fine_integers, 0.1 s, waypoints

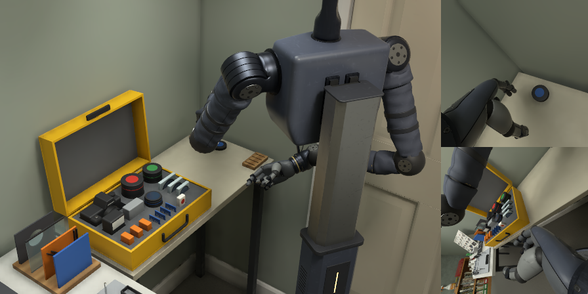R 175 112 159, -51 85 -9, 78 42 -47, 35, tips 15 12 124, 15 81 125, 7 44 74, -10 41 66, -21 39 59. L 610 106 109, -2 0 -100, -100 -4 2, 79, tips 15 0 125, 24 -93 125, 6 -94 126, -10 -40 66, -22 -39 60. Base. Camera -1263 836 1290, 78 -32 -53, -37 -93 3
17451,11220,15932,-11546,-12167,-4114,3534,1488,1229,12432,1455,8131,12516,652,4394,7378,-983,4052,6558,-2112,3870,5939,61024,10622,10942,22580,-21714,-212,7868,1534,1,12456,2413,-9328,12545,635,-9406,12582,-988,-4026,6615,-2154,-3904,5966,0,0,0

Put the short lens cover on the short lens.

17416,11239,15952,-11643,-12216,-4095,3460,1500,1225,12427,1457,8148,12518,654,4311,7310,-990,4058,6544,-2084,3873,5940,65076,5567,8839,19987,-24097,-169,7837,1539,3,12456,2412,-9367,12546,588,-9384,12546,-1001,-4022,6543,-2136,-3906,5987,2,5,2
